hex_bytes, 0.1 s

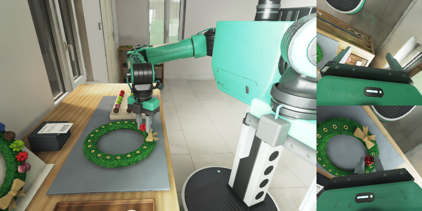R -52 369 584, 0 100 1, 85 0 -52, 28. L 193 233 224, 0 100 0, 35 0 -94, 110. Base. Camera 485, 0 43 90, 100 -1 0

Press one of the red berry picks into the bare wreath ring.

7BB83A848800800800FFF800800800800800800000800800800
